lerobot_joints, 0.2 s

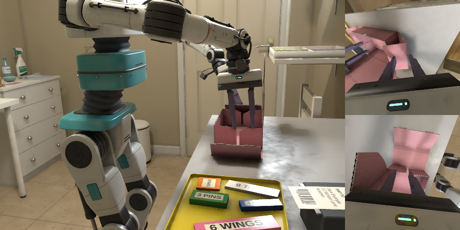R joints 80 27 -95 89 76 -78 -23, 507 -106 79, 11 0 -99, -99 3 -11, 44. L joints 62 65 -90 111 73 -28 53, 487 173 74, 42 -54 -73, 3 81 -58, 46. Torso joints 392. Base. Camera 508 -1043 361, -23 94 -26, 97 23 -4
{"right_j1.pos": 80.4, "right_j2.pos": 26.5, "right_j3.pos": -95.0, "right_j4.pos": 89.4, "right_j5.pos": 75.7, "right_j6.pos": -78.2, "right_j7.pos": -23.5, "right_grip.pos": 34, "left_j1.pos": 61.9, "left_j2.pos": 64.9, "left_j3.pos": -89.7, "left_j4.pos": 110.7, "left_j5.pos": 73.5, "left_j6.pos": -28.1, "left_j7.pos": 52.8, "left_grip.pos": 36, "t1.pos": 392.0, "forward.pos": 0.0, "left.pos": 0.0, "turn_left.pos": 0.0}

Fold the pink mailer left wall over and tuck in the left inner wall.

{"right_j1.pos": 79.7, "right_j2.pos": 26.4, "right_j3.pos": -95.3, "right_j4.pos": 88.3, "right_j5.pos": 76.1, "right_j6.pos": -77.9, "right_j7.pos": -24.3, "right_grip.pos": 34, "left_j1.pos": 60.6, "left_j2.pos": 63.0, "left_j3.pos": -88.9, "left_j4.pos": 110.7, "left_j5.pos": 74.4, "left_j6.pos": -25.5, "left_j7.pos": 54.0, "left_grip.pos": 36, "t1.pos": 391.5, "forward.pos": 0.0, "left.pos": 0.0, "turn_left.pos": 0.0}
